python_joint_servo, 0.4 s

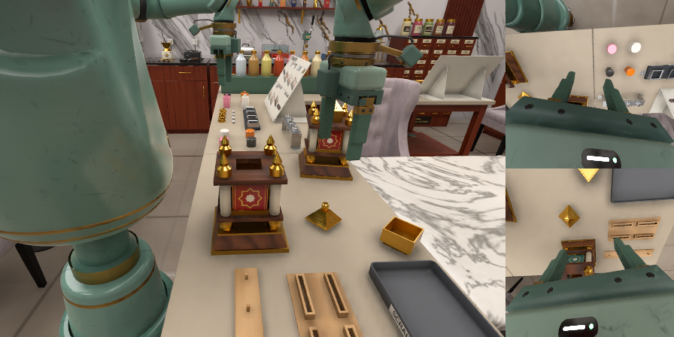R joints 95 41 -102 114 -121 95 54, 404 -160 223, 0 0 -100, -16 -99 0, 85. L joints 73 73 -72 123 122 -113 51, 364 332 250, 0 0 -100, 57 82 0, 54. Torso joints 450. Base. Camera 104 -507 386, 35 82 -44, 92 -38 2
right.servo_j([1.664, 0.710, -1.788, 1.985, -2.113, 1.652, 0.938])
right.gripper.move(0.085)
left.servo_j([1.275, 1.267, -1.252, 2.142, 2.128, -1.972, 0.893])
left.gripper.move(0.054)
torso.move(0.450)
base.move(0.000, 0.000, 0.000)

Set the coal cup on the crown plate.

right.servo_j([1.652, 0.702, -1.801, 1.930, -2.108, 1.629, 0.860])
left.servo_j([1.275, 1.266, -1.252, 2.141, 2.128, -1.972, 0.893])
